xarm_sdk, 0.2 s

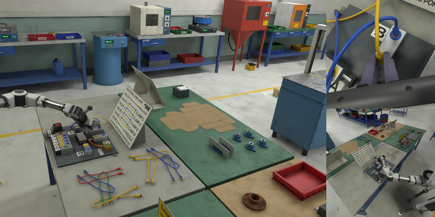R 928 140 71, 40 48 -79, 77 -64 0, 12. Base. Camera 759 -1545 1003, 34 84 -43, 93 -35 5
arm.set_servo_cartesian([927.8, 139.8, 70.5, -180.0, -38.3, 50.1])
arm.set_gripper_position(96)
base.move(0.0, 0.0, 0.0)

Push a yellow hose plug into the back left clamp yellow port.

arm.set_servo_cartesian([928.0, 138.5, 70.5, -180.2, -38.3, 50.2])
arm.set_gripper_position(205)
base.move(-0.1, -0.3, 0.0)
